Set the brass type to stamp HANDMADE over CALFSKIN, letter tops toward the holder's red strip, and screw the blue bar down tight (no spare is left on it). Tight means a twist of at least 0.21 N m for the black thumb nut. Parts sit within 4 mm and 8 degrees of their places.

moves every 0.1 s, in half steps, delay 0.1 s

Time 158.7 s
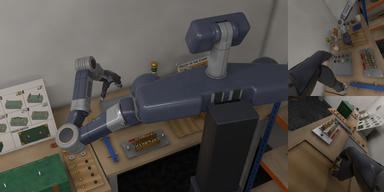C542 R531829585500600501413500450009t515530624i516565625m506543574r490541566l479539559e614749565 L462761547500600500440500420096t515512623i521394624m504394625r487393622l472396602e436740458

Rt500504500i500495500
Rt500501500i500499500
Rt501506498i501494498m500500499r500500499l500500499
R503494499t501512496i502489496m500500497r500500497l500500497
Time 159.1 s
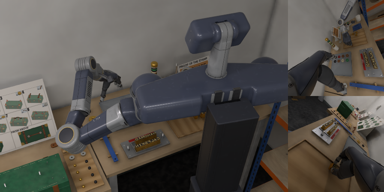C542 R531829585500600501413500450005t515533625i516561626m506544574r490541566l479539559e614749566 L462761547500600500440500420096t515512623i521394624m504394625r487393622l472396602e436740458

R503474499t501514495i502486495l501500497e505484508
R497450497499502502500m500500497r500500497e515472512
R479436486499512502500t501514495i502486495m500500497r500500497l501501498e514468514
R458436474500526500500m500500497l500500498e507466515
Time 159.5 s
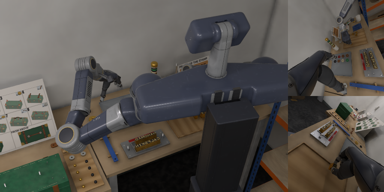C542 R530822585500600500412500452003t515534624i516560625m506544571r490541562l479539556e616746567 L462761548500600500440500420096t515512623i521394624m504394625r487393622l472396602e436740458

R440454466500540500500m500500497r500500497l500500498e491464518
R428476459498548499500m500500497r499500497l500500498e471456521
R428488457498550499500e453448524
R441494462500546500500t502513496m500500497r500501497l500501498
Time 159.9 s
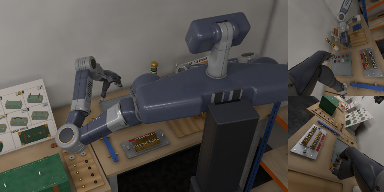C542 R517813578501600500402501480002t515535624i516560625m506544567r490540559l479539554e614737571 L462761547500600500440500420096t515512623i521394624m504394625r487393622l472396602e436740458

R453496466499542502500
R458496468499540502500m500500497e453476506
R460496469499538502500m500501498r499501499l500501499e465514496
R458498464500542500500e469546487
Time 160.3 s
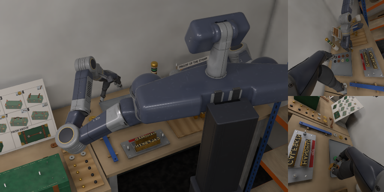C542 R506813570501600500401501511003t515535624i516560625m506544564r490541557l479540552e603728574 L462761548500600500440500420096t515512623i521394624m504394625r487393622l472396602e436740458

R452500457500552500500
R446498451501558503500m500500499r500501499l500501499e447580464
R444498442502562501500e430582452
R444502420500572500500e398566440
